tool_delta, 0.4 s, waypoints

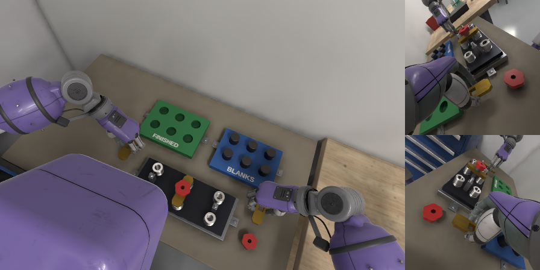R 205 661 145, 0 100 0, -90 0 43, 23, tips 15 27 124, 24 65 126, 6 65 125, -10 42 56. L -177 662 320, 0 100 -1, -92 0 40, 23, tips 15 -28 124, 23 -66 125, 7 -66 125, -10 -42 56. Camera 709, 6 87 48, 100 -7 0

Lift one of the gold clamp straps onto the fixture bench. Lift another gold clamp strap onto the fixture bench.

R499500533500500500485t501509498i500496499m500496498r500501500 L500501533500499500485t501492498i500504499m500505498r500499500
